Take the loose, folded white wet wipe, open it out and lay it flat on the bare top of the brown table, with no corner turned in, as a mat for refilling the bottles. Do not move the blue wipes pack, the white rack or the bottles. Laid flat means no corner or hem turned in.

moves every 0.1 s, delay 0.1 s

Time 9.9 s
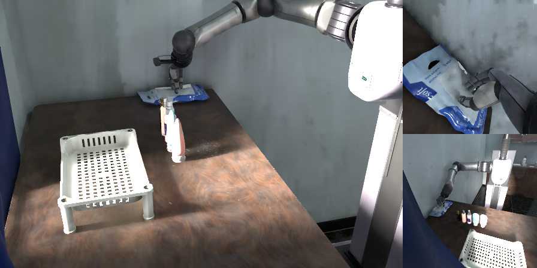C528 R476628574500600497476503597016t513527603i518554605m504556604r490555602e549559582

Rt501508498i500495499m500496500r500496500
Rt498486505i501507503m500502502r500502500
hold
Ri500505501
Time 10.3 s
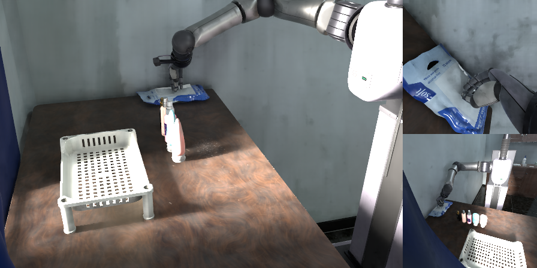C528 R476629575501600497476503597008t513531603i518551605m504553605r490553602e549559582

Ri500504501
Ri500503500m499502500
hold
hold
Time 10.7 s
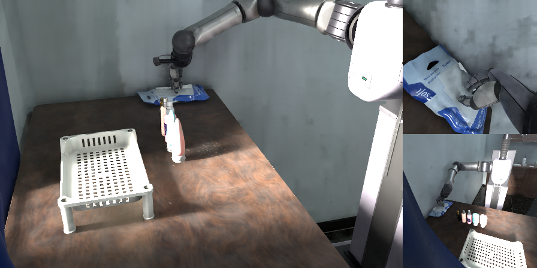C528 R476628575501600497476503597019t512524605i518555605m503555605r490556602e549559582

hold
hold
Ri500502501m500501501
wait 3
R501498500m501500500
R501496500500501500500t500496500i500505500m501504500r500504500
R502496501501504500500i500507500m501505500
R502496502502508500500i500503500m500503500
R503497503502510501500t500493500i500505500m499506500r500506500
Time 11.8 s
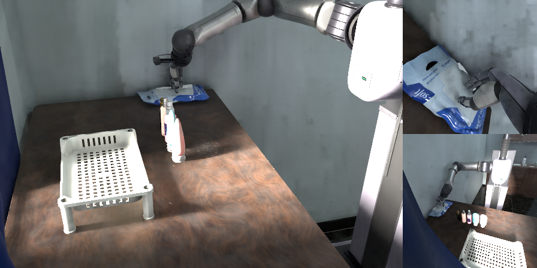C528 R476628575501600497478503597025t512521605i518559606m504559606r490558602e549559582

R502498503502510501500
R502499503501507500500
R501500501501504500500
R501501500
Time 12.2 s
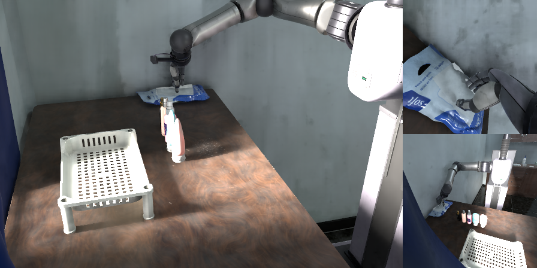C528 R477627577500600499489501599036t512515605i518564606m503564606r490564602e548559580

R501502499
R501502499
R501502500
hold
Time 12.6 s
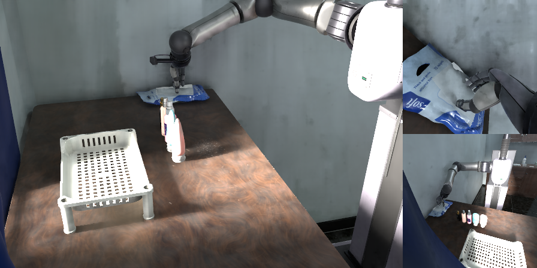C528 R477628577500600499490500599037t512514605i518564606m503565606r490564602e547559580

R501501499
hold
Rt501503500i500498500m500499500r500497500
R500501500m500497500r500498500
Rt500504500i500496500m500495500r500497500
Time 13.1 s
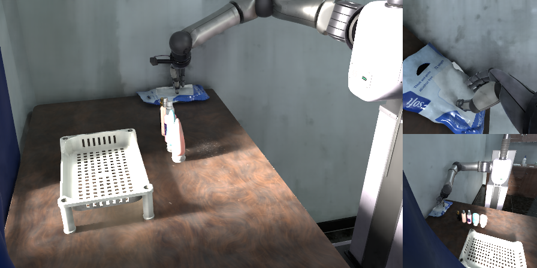C528 R477628577500600500490500599036t512515605i518564606m503564605r490563602e547559580

R500501501t501511498i500493499m500497499r500495500
R500501501t502522494i500487497m501495498r500495500
R500501501t503532488i500482494m501492497r500495500
Rt503528487i499483494m500491497r500496500
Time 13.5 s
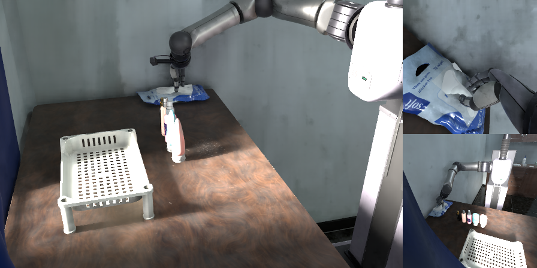C528 R477629577500600500490500599014t514530602i518554604m503559604r490558602e547559580

R500499500t502516493i499489497m500493499r500496500
Rt501507497i499492498r500496500
Rt501502500i500493499m500499501r500496500
R500499500t501499501i500495499r500496500
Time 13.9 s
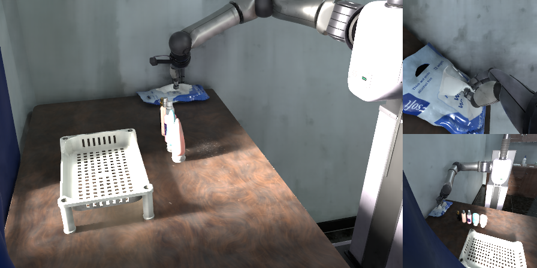C528 R477629578500600500490500599000t513540599i517551604m504552603r490553602e547559580

Rt500496503i501497500m500500501r500496500
Rt500495503m500500501
Rt500494503i500499500
Ri500501501r500498500
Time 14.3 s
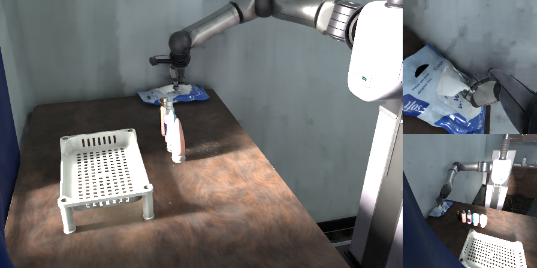C528 R476629578500600500490500599002t513535602i518549604m504552604r490549602e547559580

Rt500496502
Rm500501501
Rt500498501m500500501
Rr500499500
Rt500501500i500499500m500499500
Rt500505498i500497499m500498499
Rt501510496i500494498m500497499r500499500
Rt501511496i500494498m500496499
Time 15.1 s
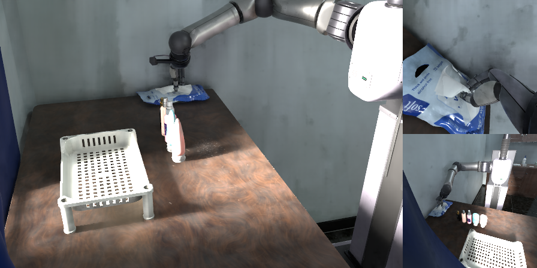C528 R476629578500600500490500599005t513532604i518548605m504551605r490547603e547559580

hold
R501498499
R502495500
R502491499i499494498r500499500
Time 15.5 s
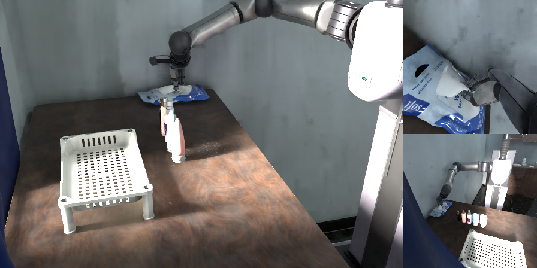C528 R477629578500600500490500599000t513536602i518548604m503548604r490546603e547559580

R502487498
R502481495t501508497
R503477494
R505472491
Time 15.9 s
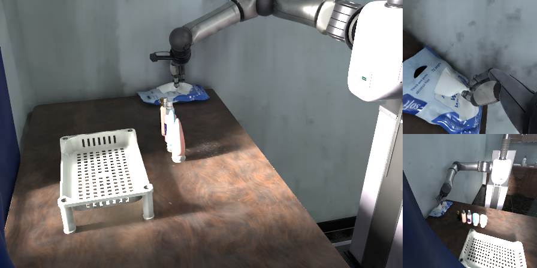C528 R477625577500600500490500599000t513536602i517548604m503548604r490545603e548558581

R508470488m500499500
R511469484e506494505
R513472483
R510480487
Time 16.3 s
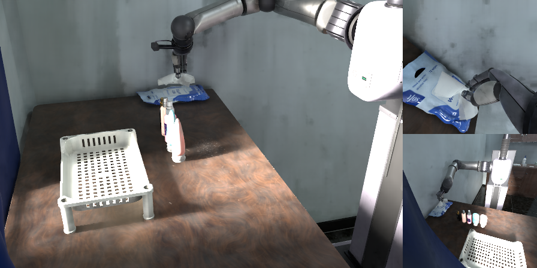C528 R479615574499600499490500599000t513536603i517548604m503548604r490545603e550555582

R506490493
hold
hold
hold
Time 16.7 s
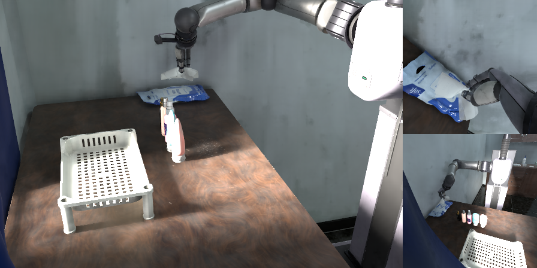C528 R482610571500600500490500599000t513536603i517548604m503548604r490545603e551554583

hold
R506498493500497500500
R511497486500494500500
R515497479500491500500
R516497476500490500500
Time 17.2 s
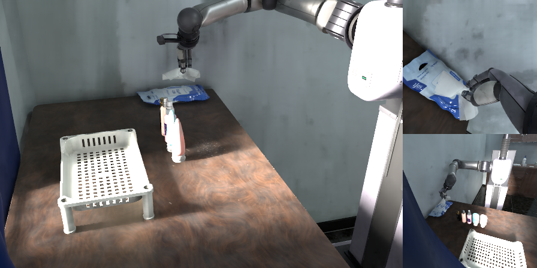C528 R483610568500600499486501599000t513536603i517548604m503548604r490545603e552554584

R517498473500489500500
R518498471500488500500
R519498468500486500500
R519497465500485500500
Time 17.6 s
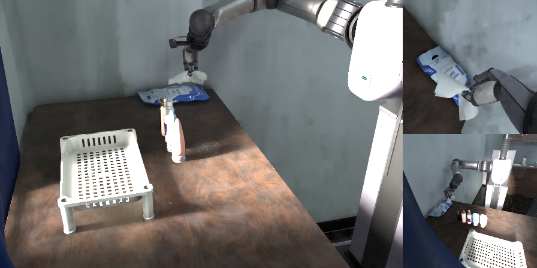C528 R489610558500600500472500596000t513536603i517548604m503548604r490545603e553554585

R518497462500485500500
R518497460500484500500e495499495
R518498458500483499500
R519499456500482499500
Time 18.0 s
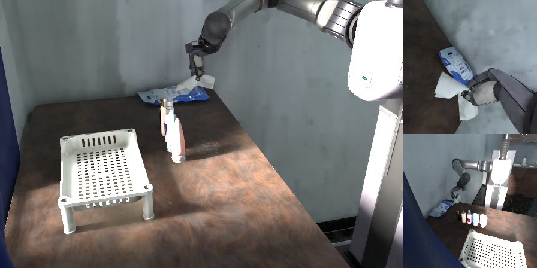C528 R495609545499600500455500589000t513536603i517548604m503548604r490545603e553553584

R519500453499482499500
R519501450499482500500
R518502449500481500500e482494480
R518502449500481500500
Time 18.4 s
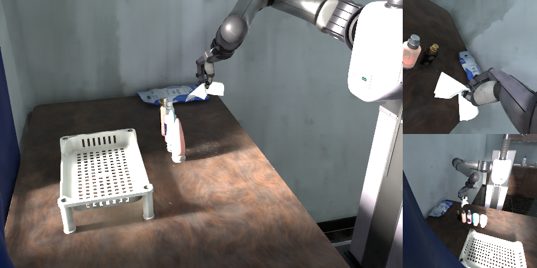C528 R501609529500600499436500577000t513536603i517548605m503548604r490545603e548551580

R517501449500480500500
R517501448499480500500m500499499
R516501448500480500500e482495469
R516502447500480500500
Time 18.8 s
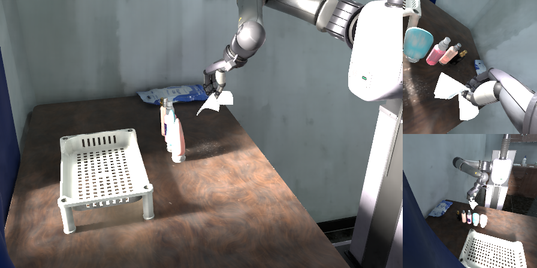C528 R507610510500600500420500560000t513536603i517548605m503548604r490545603e541548571

R516502448500480500500m500499500
R516503448499480500500
R515504449499480500500e485499464
R514506450500481500500
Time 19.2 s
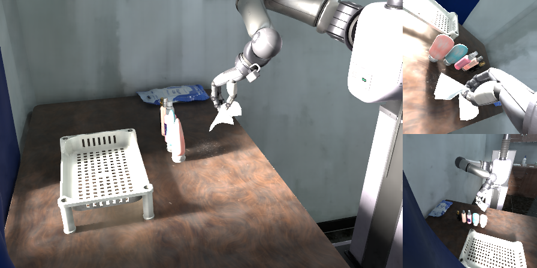C528 R512611492500600500408500539000t513536603i517548605m503547604r490545603e535546558

R513506451500481500500r500499500
R513507453500482500500e491504465
R513508455499482500500i500493498
R512509457499483500500
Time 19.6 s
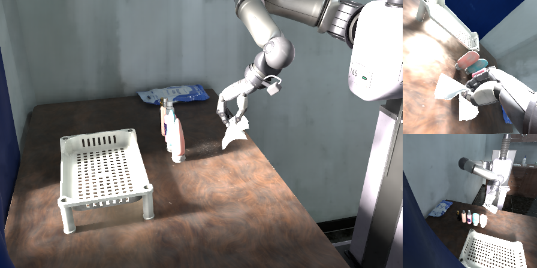C528 R517613475500600500402500517000t513536603i517548605m503547604r490544603e531546545

R511510459500484500500
R510510461500485500500t501509497
R510512464500486500500e497509474
R509513467499486500500
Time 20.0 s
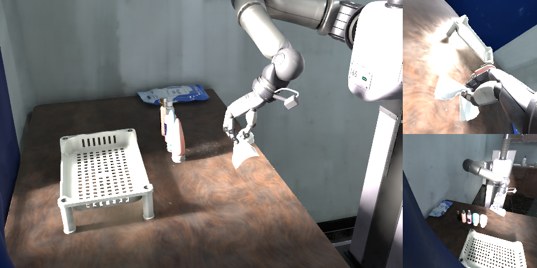C528 R520617461500600500400500498000t513536603i518548605m503547604r490544602e529548534

R508514471499487500500m500498499
R506515475500488500500i499492497r500499500
R505516479500490500500
R505516483500491500500
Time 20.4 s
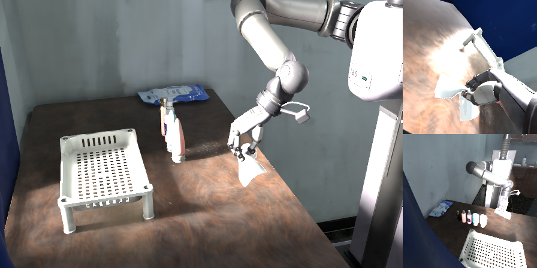C528 R523622451501600500402501483000t513536603i517548605m503547604r490544603e529551526

R504511488
hold
hold
hold
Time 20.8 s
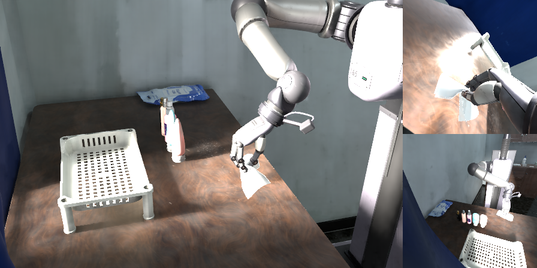C528 R524626447501600500403501477000t513536603i517548605m503547604r490543602e529554522

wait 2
R504499500500499500500
R507500500
R511500500
R512501499
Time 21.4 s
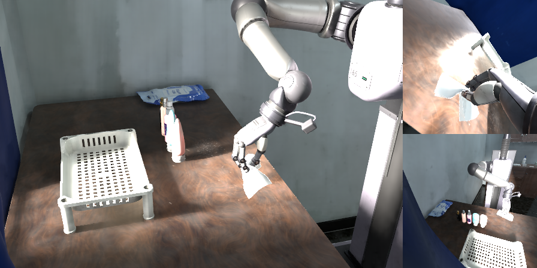C528 R525626447501600500403501476000t513536603i517548605m503547604r490543602e529553522

R514502499e500504496
R516502499
R517503499500500501500
R518503499
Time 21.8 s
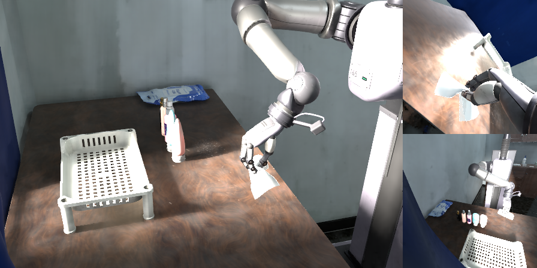C528 R530627447501600500403500476000t513536603i517548605m503547604r490543602e529554521

R519505499
R518507499
R516509499
R514509499
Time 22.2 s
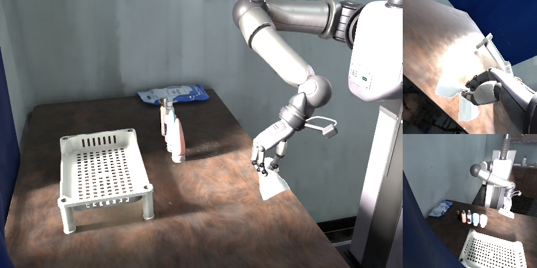C528 R536629447500600500403500476000t513536603i517548605m503547604r490543602e529555518

R511510499
R509511499499499500500
R506511499e500510497
R503510500
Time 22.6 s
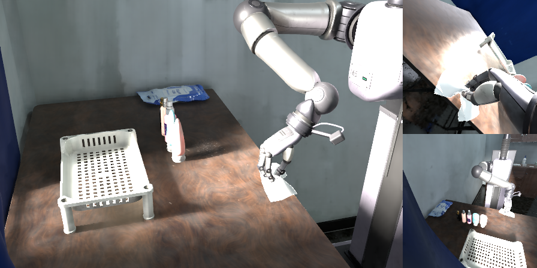C528 R539632446500600499403500475000t513536603i517548605m503547604r490543602e530557515

R501506500
R501503500
R503501500t501505498i500495498m501500500r500503500
R506501501t500496501i500501500m500503501r500507500
